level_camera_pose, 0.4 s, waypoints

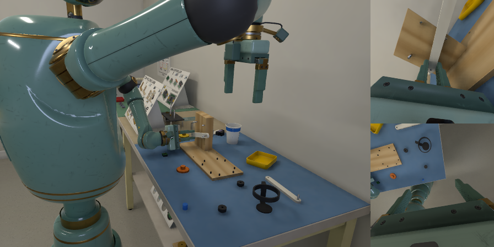R 138 116 624, 0 100 0, 39 0 -92, 110. L 39 416 1147, 92 0 38, 11 96 -27, 19. Base. Camera 486, 1 30 95, 100 -2 0
R535529406500600500539500408110 L510604537592500538511596473019 B500500500

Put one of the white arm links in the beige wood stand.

R534529406 L511604537592500538511596474010 B499500501
